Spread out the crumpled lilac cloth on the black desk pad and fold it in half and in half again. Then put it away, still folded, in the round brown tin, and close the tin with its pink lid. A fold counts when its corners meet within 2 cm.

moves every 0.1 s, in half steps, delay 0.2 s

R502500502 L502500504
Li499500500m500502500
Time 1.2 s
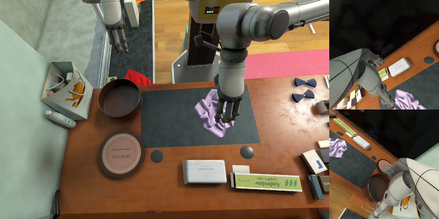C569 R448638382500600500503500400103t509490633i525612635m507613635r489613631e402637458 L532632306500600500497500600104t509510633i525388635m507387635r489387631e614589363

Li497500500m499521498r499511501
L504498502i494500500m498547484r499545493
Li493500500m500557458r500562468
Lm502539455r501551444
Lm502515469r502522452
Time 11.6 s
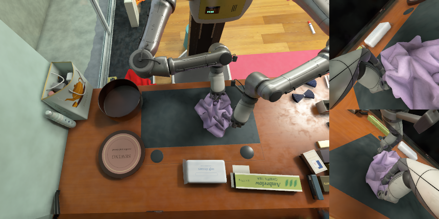C569 R551713350500600500503500400009t515532634i517567636m507547580r489544571e466655362 L567713314500600500539500592010t515469635i517434635m507453580r489457571e657636364

Rt501505500i500495500 L502506500t501492499i500504500
R502508500t501506500i501494500 Lt501494500i500505500
Rt501506500i501493499 Lt501496500i501505500
R500506502t501506500i501493499 L502508504t501496500i501506499
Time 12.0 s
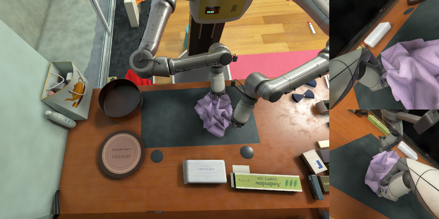C569 R552713350500600500503500400000t516537635i517559636m507547580r489544571e466655362 L567713314500600499539500592000t517461634i517440636m507453580r489457571e657636364

Ri501494498 Lt501495500i501506499
Rt502519493i503481492m500500498r500500498 Lt501494500i500502500
Rt504534484i506466483m500500496r500500497 Lt501493499
Rt506543475i508457472r500500497 Lt501487496i502513496m500500499r500500499
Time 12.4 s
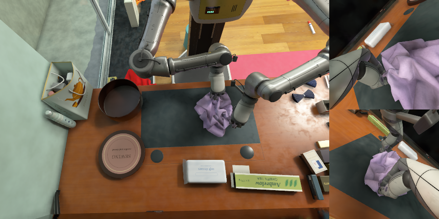C569 R551713350500600500503500400000t517540635i518557636m507547580r489544571e466655362 L567713314500600499539501592000t517459635i518442636m507453580r489457571e657636364

R502508502t506543476m500500497r500500497 Lt504471487i506530486m500500497r500500497
Rt506544475i508458472m500500497r500500497 L502508502t506458477i509543475m500500496
R502506502t506544476m500500497r500500497 Lt507455474i510544472r500500497
Rt506544476m500500497r500500497 Lt507455474m500500497r500500497
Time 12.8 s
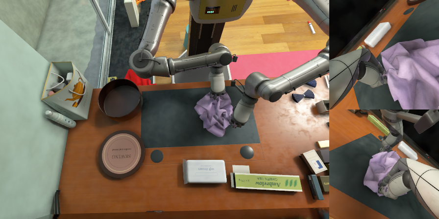C569 R551713350500600500503500400000t517541635i519554635m507547576r489544567e466655362 L567713314500600500539500592000t517458635i518443636m507453578r489457569e657636364

Rt506544476m500500497r500501497 Lt507456474m500500497r500500497
Rt506544476m500500497r500501497 Lt507456474m500500497r500500497
Rt506543476m500500497r500501497 Lt507456475m500500497r500499497
Rt506543476m500501497r500501498 Lt507456475m500500497r500499497
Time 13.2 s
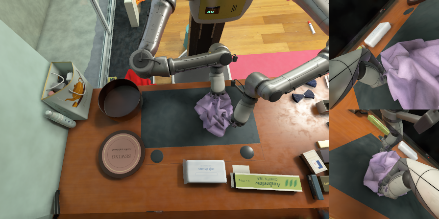C569 R551713350500600500503500400000t517541635i519554635m507547572r489544563e466655362 L567713314500600500539500592000t517457635i518443636m507453574r489457566e657636364

Rt506543476r500501499 Lt507456475m500500497r500499497
R502502502t506543476m500501498r500501499 L502504502t507456475m500500497r500499498
R500496502t506543476m500501499 L502498502t507456475m500499498
R498482498t506543476 L504484498t507456475m500499498r500498499
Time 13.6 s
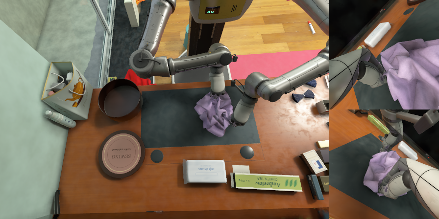C569 R551713350500600500503500400000t517541635i519554635m507548568r489546561e466655362 L567713314500600500539500592000t517457635i518443636m507453570r489455561e657636365

R496464494t506543476 L504464494t507456475m500499499
R494448486498498500500t506543476 L506446490500496500500t507456475m500499499
R488436478t506543476 L510436484500494500500t507456475
R482428470500496500500t506543476 L514428476500492500500t507456475
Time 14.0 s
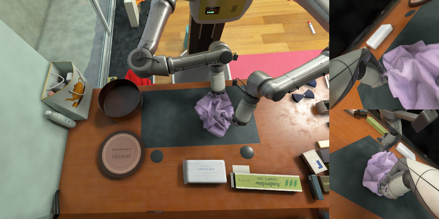C569 R550708349500600500504500400000t517541635i519554635m507549567r489546560e465652361 L567708312500600500539500592000t517457635i518443636m507452568r489453560e657633365

R478424462t506543476 L516424470500492500500t507456475
R476422454500496500500t506543476 L516422468500490500500t507456475
R474426450500494500500t506543476e454454518 L518426466500488502500t507456475
R472428444500494500500t506543476e454462520 L520428468500488500500t507456475
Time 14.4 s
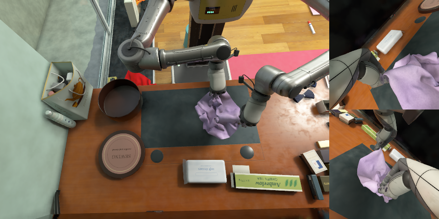C569 R546692341500600500506500400000t517541635i519554635m507549567r489546560e459640361 L570692306500600500533500594000t517457635i518443636m507451568r489453560e658625365

R470430438500494500500t506543476e460464520 L520430468500488500500t507456475
R470432436500494500500t506543476e466466520 L520432468500488500500t507456475
R470432434500494500500t506543476 L522434466500488500500t507456475
R470434432500494500500t506543476 L520432466500488500500t507456475
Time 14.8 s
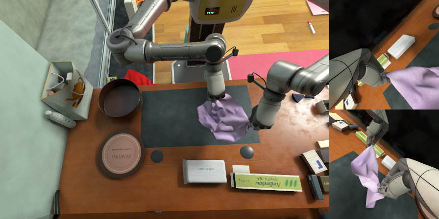C569 R539676328500600500511500401000t517541635i519554635m507549567r489546560e452630365 L574676299500600500524500597000t517457635i518443636m507451568r489453560e658617366

R470438430498494500500t506543476 L518440470500486500500t507456475
R472444426498494500500t506543476 L516446474500486500500t507456475
R474452420498494500500t506543476 L514452476498486500500t507456475
R476458416498494500500t506543476 L514456476498486500500t507456475
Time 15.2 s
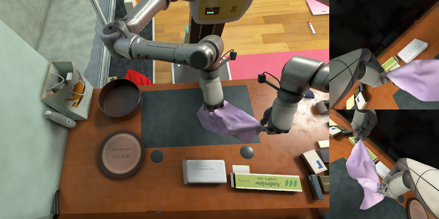C569 R532662312500600500516500401000t517541635i519554635m507549567r489546560e448623367 L578662291500600500514500599000t517457635i518443636m507451568r489453560e656611366

R476460412498494500500t506543476 L514460478500486500500t507456475
R478464416498494498500t506543476 L512464482500486498500t506456475
R482470426498494500500t506543476 L510468484498488498500t506456475
R486476442498496500500t506543476 L508474488498490500500t506456475
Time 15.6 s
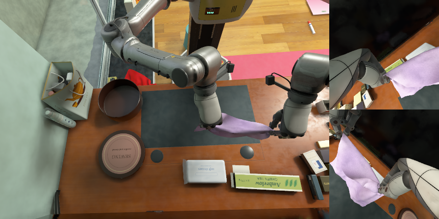C569 R526652293500600501521501402000t517541635i519554635m507549567r489546560e451620366 L580653286499600500504500600000t517457635i518443636m507451568r489453560e652606366

R492482462498498500500t506543476 L508482492t506456475
R496492480t506543476 L506490498500496500500t506456475
R500498494t506543476 Lt506456475
Rt506543476 L502498502t506456475
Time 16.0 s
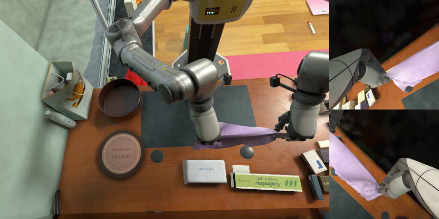C569 R523647281500600501524501403000t517541635i519554635m507549567r489546560e456618363 L582648283500600500498500600000t517457635i518443636m507451568r489453560e650603365

Rt506543476 Lt506456475
Rt506543476 Lt506456475
Rt506543476 Lt506456475
Rt506543476 Lt506456475
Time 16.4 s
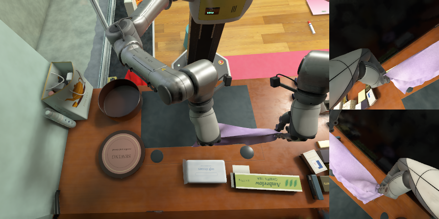C569 R523647281500600500523500403000t517541635i519554635m507549567r489546560e456618363 L582648283500600500497500600000t517457635i518443636m507451568r489453560e649603365

R502500504t506543476 L502502504t506456475
R502506512t506543476 L502506512t506456475
R502514524t506543476 L502514524t506456475
R500524538t506543476 L502526540t506456475
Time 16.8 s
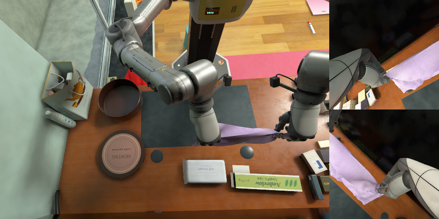C569 R523648281500600500523500403000t517541635i519554635m507549567r489546560e456618363 L582648283500600500497500600000t517457635i518443636m507451568r489453560e649603365

R498534552t506543476 L500536552t506456475
R500542562t506543476 L500542562t506456475
R500550568t506543476 L498550568t506456475
R500556570t506543476 L500556568t506456475
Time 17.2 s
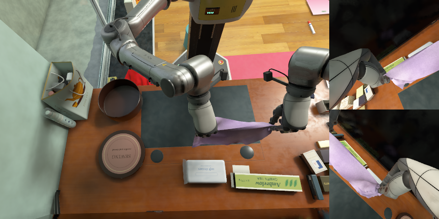C569 R522655292500600499523499403000t517541635i519554635m507549567r489546560e448622367 L581656294500600499497501600000t517457635i518443636m507451568r489453560e656604368

R500558570t506543476 L500560568t506456475
R500562568t506543476e464536526 L500564568t506456475e504512498
R498568570t506543476 L498568570t506456475e508518498
R498570570t506543476 L498566570t506456475
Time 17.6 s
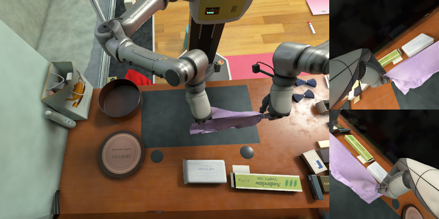C569 R522668307500600499523499403000t517541635i519554635m507549567r489546560e440627373 L581669309500600499497501600000t517457635i518443636m507451568r489453560e661607369

R500568568t506543476 L500568570t506456475
R502566568t506543476 L500568568t506456475
R500568570t506543476 L500570568t506456475
R498568570t506543476 L500568568t506456475
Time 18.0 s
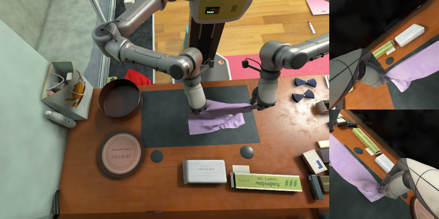C569 R521682320500600499523499403000t517541635i519554635m507549567r489546560e436632376 L580682322500600499497501600000t517457635i518443636m507451568r489453560e663611370

R498568568t506543476 L500566570t506456475
R500566568t506543476 L498566570t506456475
R500562568t506543476 L498564566t506456475
R500556564t506543476 L498556564t506456475
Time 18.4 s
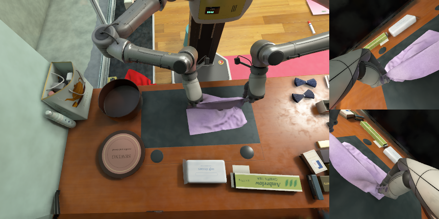C569 R521697335500600500523500403000t517541635i519554635m507549567r489546560e431639381 L580697337500600500497500600000t517457635i518443636m507451568r489453560e664618369

R500548560t506543476 L500548560t506456475
R500538554t506543476 L500540552t506456474
R500530544t506543476 L500532544t506456474
R500522530t506543476 L500522532t506456475
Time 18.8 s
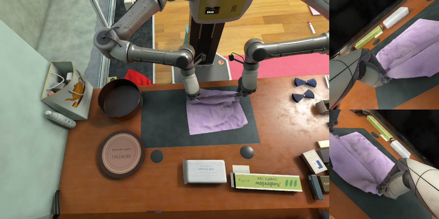C569 R520709348500600500523500403000t517541635i519554635m507549567r489546560e429646384 L579709350500600500497500600000t517457635i518443636m507451568r489453560e661627367

R500514520t506543476 L502514520t506456475
R502506512t506543476 L502506510t506456475
Rt506543476 Lt506456475
Rt506543476 Lt506456475
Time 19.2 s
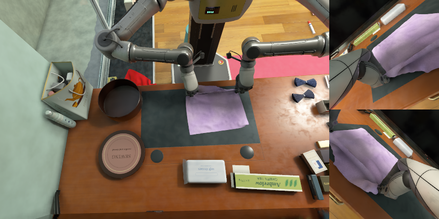C569 R520713354500600500523500403000t517541635i519554635m507549567r489546560e428650386 L579713356500600500497500600000t517457635i518443636m507451568r489453560e660632366

Rt506543476 Lt506456475
Rt506543476 Lt506456475
Rt505540479i508462476m500500501r500500501 Lt506460478i509540476m500500501
Rt502522490i503481490m500499505r500499504 Lt502479489i504521489m500501505r500502504
Rt499497498i499508499m500498508r500499507 Lt499505498i500492499m500502508r500501507
Rt498486500i497522501m500497509r500498509 Lt497516499i498481500m500500507r500502509
Rt497484500i497521499m500500508r500498507 Lt497518501i498481500m500500504r500502507
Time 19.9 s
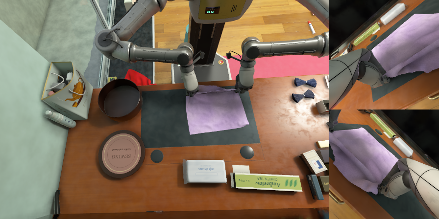C569 R520713354500600500523500403000t517541635i519555636m507548569r489546562e429650386 L579713356500600500497500600000t517457635i518443636m507452569r489454561e660632366

Ri498514500m500500502 Lt498513501m500500502
Rt500496500i500502500m500501502 Lt499504500i499497500m500500502
Lt500499500i500501500m500500502
Rt500503500i500501500 Lt500499500m500500502
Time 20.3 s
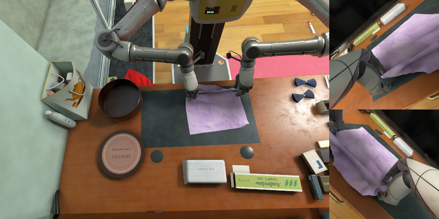C569 R520713354500600500523500403019t515526634i516576635m507547579r489543571e429650386 L579713356500600500497500600019t515474634i516424635m507453577r489457571e660632366

Rt501508499i501496499m500500499r500500499 Lm500500502
R502498502t501511498i501492498m500500496r500500497
R502496502t501512498i501489498 L502498502
R502490502t499494501i499503501m500500502r500500502 L502490502
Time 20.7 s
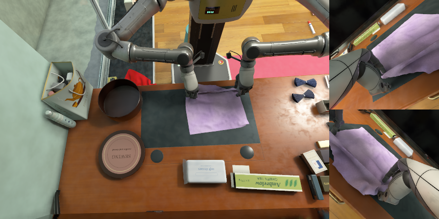C569 R520713354500600500523500403013t515531633i517574635m507547579r489543571e429650386 L579713356500600500497500600019t515473634i516425635m507453579r489457571e660632366

R502480502m500500502r500500503 L500480502
R502468500500498500500i499506501m500500502 L502468500500502500500
R500454492m500500501 L506454494500506500500
R496444482500496500500 L512444484500510500500
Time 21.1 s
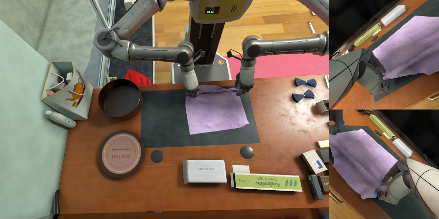C569 R520710354500600500524500403015t515529634i517574635m507547579r489543571e428649386 L579710356500600500497500600019t515473634i516425635m507453580r489457571e660630366

R490438470500492500500 L516438472500518500500
R486434458500488500500 L520436458500524500500
R484430448500486500500 L526432448500530502500
R482434444500486500500 L528434446500530502500
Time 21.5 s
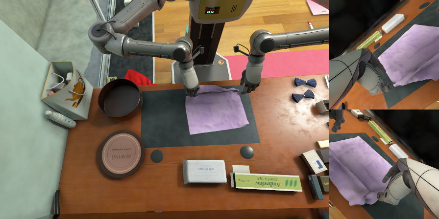C569 R518697349500600500528500404017t515527634i516575635m507547580r489543572e426640386 L582697351501600500508500600019t515473634i516425635m507453580r489457571e665620369

R482440448500488500500 L526440450500528502500
R486454460500490500500 L520452458500524502500
R492468472500492500500 L516468472500516500500
R496482484 L512482486500508500500
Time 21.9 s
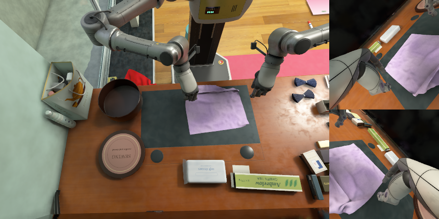C569 R514683337500600500538500407017t515527634i516575635m507547580r489543572e424630389 L586684339500600500529500596019t515473634i516425635m507453580r489457571e677609379

R498492494 L506492494
R500498502498500500500
R502498504
hold
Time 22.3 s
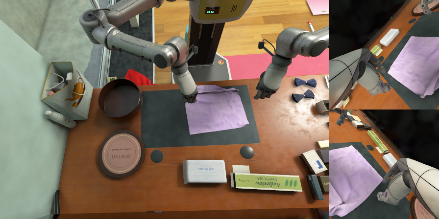C569 R513680334500600500540500408017t515527634i516575635m507547580r489543572e423628390 L588680336500600500534500594019t515473634i516425635m507453580r489457571e680607382

hold
R506510492500498500500t500498500i500502500 L500510496t500502500i500499500
R508520482500496500500t499495500i500505500 L498520486t499505500i500496500
R512534466500494500500 L494534472
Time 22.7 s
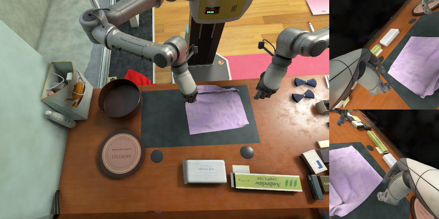C569 R513680334500600500541500409017t515527634i516575635m507547580r489543572e423628390 L588680336500600500534500594019t515473634i516425635m507453580r489457571e680607382

R516546452500492500500 L492546462500498500500
R518558440500490500500 L490558454500496500500
R520564434498490500500 L488564450498496502500
R520566434498490500500 L488566450498496502500
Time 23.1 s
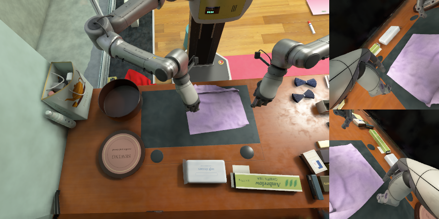C569 R515688324500600501545501411024t514522634i517580635m507547580r489543572e426633386 L586689329500600501533499594025t514478634i516421635m507453580r489457571e676612378

R518564440498490500500 L490564454498496500500
R514562454498492500500 L492560464
R510556470498494498500 L494554478e470532478
R506546486 L498546490
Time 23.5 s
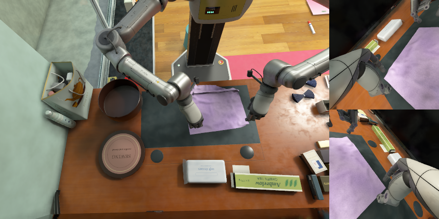C569 R519704309499600501553501415025t514522634i516580635m507547580r489543572e435645378 L583705317500600501530499595025t514478634i516421635m507453580r489457571e669624371

R502538496 L500536498
R502526500 L502526500498498502500
R502516502 L502516502
L502506502
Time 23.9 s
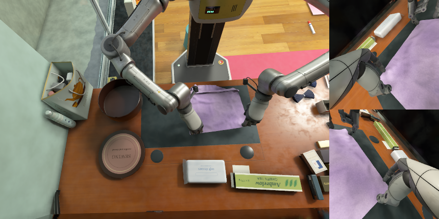C569 R520712307500600501554500416025t514522634i516580635m507547580r489543572e437649378 L582713315500600500530500595025t514478634i516421635m507453580r489457571e666628369

R502502502 L502506502
Li500499500
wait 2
R502504502 Li499498500
R502506502 Lt500499500
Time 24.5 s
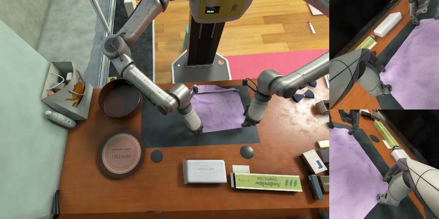C569 R520714307500600500554500416025t514522634i516579635m507547580r489543572e437650378 L582713315500600500530500595026t514479634i516420635m507453580r489457571e666629369

Li499498501
Rt500502500i499499500 Lt500498500i500500501
R502508502t501505500i500496500 Lt501495500i500504500
R504508502 L500506502i501506500
Ri500496500 Lt501496500
R504506504t501504500i500496500 L500506502t500496500i500506500
R506506504t501504500i500496500 L498508502t501496500i500506500
Rt500504500i500496500 Lt501496500i500506500
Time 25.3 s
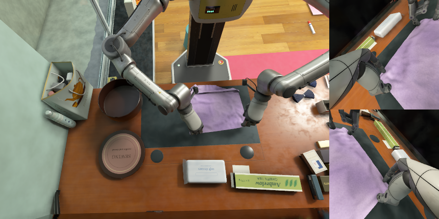C569 R520714307500600500554500416021t514524634i516577635m507547580r489543572e437650378 L582713315499600499530501595020t514475634i516424636m507453580r489457571e666629369

R506508502t501504500i500496500 L500506504t501496500i501507500
Rt501504500i500496500 L500506504t501496500i501507499
R504506504t501505500i501495500 L500508502t501496500i501508499
R504508504 L498508502t501496500i501506500
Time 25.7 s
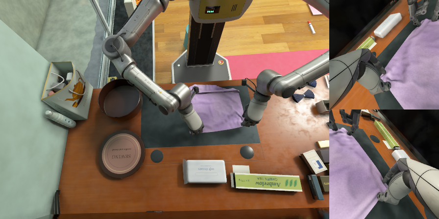C569 R521713307500600500554500416016t515527634i516572635m507547580r489543572e438650377 L581713315499600499530501595012t515470634i516430636m507453580r489457571e666629369

R506508504t501505500i501495500 L498506502
Ri500496500 Lt501496500i501505500
R506508502t501504500i500496500 L500508502t501496500i501506500
Rt501505500i500496500 L498508502t501496500
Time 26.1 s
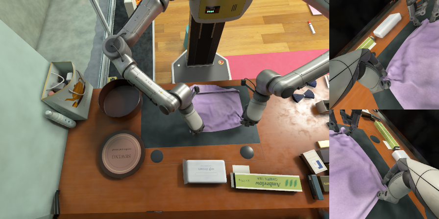C569 R521713307500600500554500416010t515531634i517568635m507547580r489543572e438650377 L581713315500600499530501596006t516467634i517437636m507453580r489457571e665629369

R504508504t501505500i501496500 Lt501496500i501506499
R504508504t501505500i501495500 L498506504t501496500i501506499
Rt501505500i500495500 Lt501495500
R504508502t501506500i500495500 L500508502t501495500i501504499
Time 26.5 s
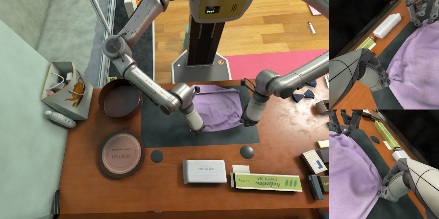C569 R522713307500600500554500416004t516535635i517563635m507547580r489543572e438650377 L580713315499600499530501596000t516462634i518443636m507453580r489457571e665630368

Rt501506500i500495500 Lt501494500i500504499
R502508502t501506499i501495499 Lt501491497i501509497
Rt501507499i501494498 Lt503474489i504525488m500500497r500499497
Lt505460479i508538477r500500497
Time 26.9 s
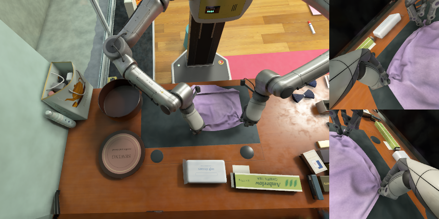C569 R522713307500600500554500416000t517539635i518558636m507547580r489543572e439650377 L580713315500600500530500595000t517460635i518444636m507453580r489457571e664629368

Rt502516494i503486494m500500499r500500498 Lt506455475i509542472m500500497r500500497
Rt504532485i506471485m500500497r500500497 Lt506456476m500500497r500500497
Rt506541476i508462475m500500496r500500497 Lt506456476i509541473m500500497r500500497
Rt505540477r500500497 L502506502t506461477m500500497r500500497
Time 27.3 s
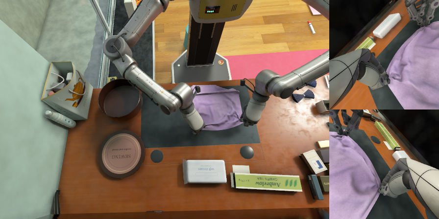C569 R522713307500600500554500416000t517544634i520553635m507547579r489543570e439650377 L580713315500600500530500595000t517459635i518446635m507453576r489457568e664630368

Rt506540476m500500497r500500497 Lt506460477m500500497r500499497
Rt505540476m500500497r500500497 Lt506460477i509540473m500500497r500499497
Rt505540477m500500497r500500497 Lt506460477m500500497r500499497
R502500502t505540477m500500497r500501497 Lt506460477m500500497r500499498
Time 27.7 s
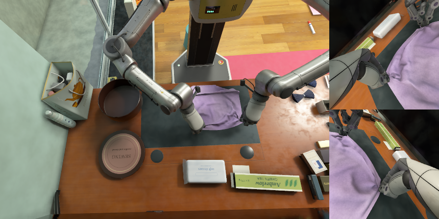C569 R522714307500600500554500416000t517544634i519553635m507547575r489543567e439650377 L580713315500600500530500595000t518456634i519448635m507452573r489456564e664630368

Rt505541477m500500497r500501497 Lt506459477m500499497
Rt505541477m500500497 Lt506459477r500498499
Rt505541477m500501497r500501498 Lt506459477
Rt506541477 Lt506459477
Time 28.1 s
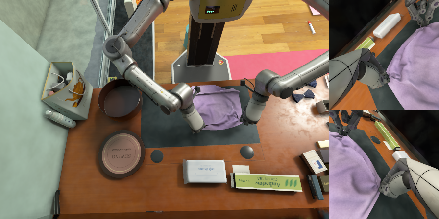C569 R522713307500600500554500416000t517544634i519553635m507547571r489544563e439650377 L580713315499600500530500595000t517456634i519447635m507452569r489455561e664630368

R502502500t504536481i507467480m500501500r500501500 Lt506459477
R500506502t500514493i502490494m500499505r500499504 Lt506459477
Rt497485500i498522502m500501508r500497507 Lt506459477
Rt496475500i498529501m500501508r500497507 Lt506459477
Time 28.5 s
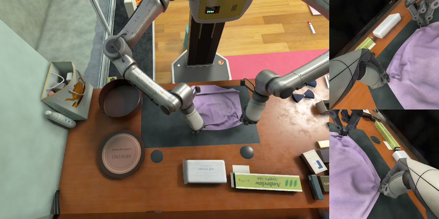C569 R522714307500600500554500416000t517544634i519553635m507548569r489545562e439650377 L580713315499600500530500595000t517456634i519447635m507451568r489453560e664630368

Rt495471500i498533500m500500507r500500506 Lt506459477
Rt496476499i498526498 Lt506459477
Rt498485499i499517498 Lt506459477
Rt498490499 Lt506459477
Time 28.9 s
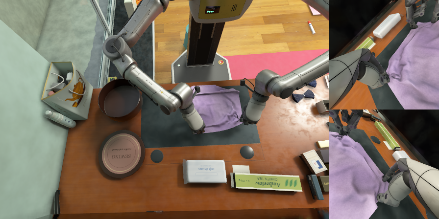C569 R522714307500600500554500416033t513517633i516586634m507547580r489543571e438650377 L580713315499600500530501595000t517456634i519447635m507451568r489453560e664630368

Rt501508500i501494501 Lt506459477
R500502502t502527498i502474499m500500497r500500498 Lt506459477
Rt500501502i500495502m499500500r500500501 Lt506459477
R500504500t499496501i499501501r500500501 Lt506459477
